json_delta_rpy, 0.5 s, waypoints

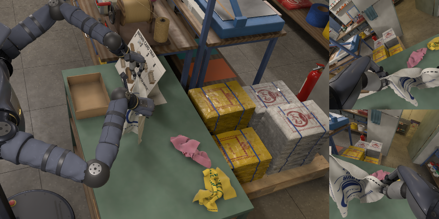R 620 -100 1206, 10 36 -93, 98 -22 2, 0, tips 15 43 125, 25 51 126, 6 49 126, -10 43 56, -22 42 51. L 637 59 1270, 2 -10 -99, -99 -16 0, 0, tips 15 -39 125, 25 -48 125, 6 -48 126, -10 -43 56, -22 -42 51. Base. Camera 226 -1037 2270, 33 62 -72, 93 -36 11

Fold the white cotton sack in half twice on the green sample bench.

{"right": {"position": {"x": -20.1, "y": -21.8, "z": 32.5}, "rotation": {"roll": -13.9, "pitch": 4.2, "yaw": 16.8}, "thumb": {"thumb_x": 2.2, "thumb_y": 25.4, "thumb_z": -11.3}, "index": {"index_x": -4.6, "index_y": -12.5, "index_z": -4.8}, "middle": {"middle_x": -1.0, "middle_y": -12.8, "middle_z": -7.5}, "ring": {"ring_x": -0.5, "ring_y": -0.6, "ring_z": 0.2}, "little": {"little_x": 0.7, "little_y": -0.9, "little_z": 0.9}}, "left": {"position": {"x": -34.7, "y": 10.5, "z": -23.8}, "rotation": {"roll": -0.3, "pitch": 0.2, "yaw": -14.6}, "thumb": {"thumb_x": 3.2, "thumb_y": -27.5, "thumb_z": -11.5}, "index": {"index_x": -4.4, "index_y": 10.5, "index_z": -4.5}, "middle": {"middle_x": -1.6, "middle_y": 12.3, "middle_z": -6.9}, "ring": {"ring_x": -0.2, "ring_y": 0.5, "ring_z": 0.3}, "little": {"little_x": 0.5, "little_y": 0.5, "little_z": 0.3}}}
